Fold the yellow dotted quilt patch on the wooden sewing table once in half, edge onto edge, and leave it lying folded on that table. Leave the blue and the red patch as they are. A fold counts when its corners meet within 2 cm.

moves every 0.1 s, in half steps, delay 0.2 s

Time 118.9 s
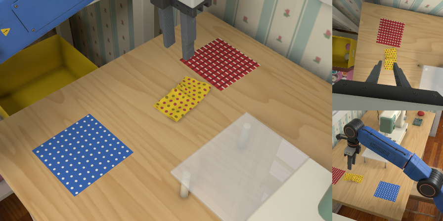C548 R509625403510599509570500428042

hold
hold
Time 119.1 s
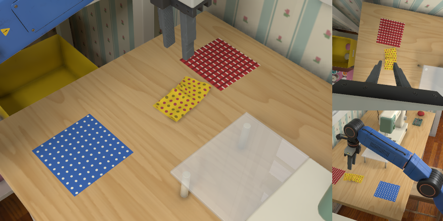C548 R509625403510599509570500428042

hold
hold
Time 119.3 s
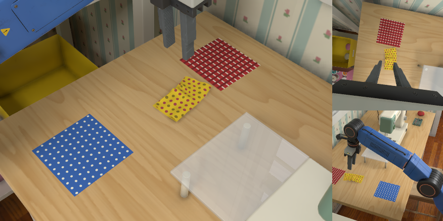C548 R509625403510599509570500428042

hold
hold
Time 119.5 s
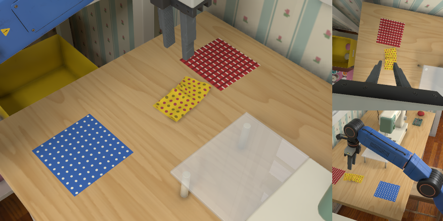C548 R509625403510599509570500428042

done
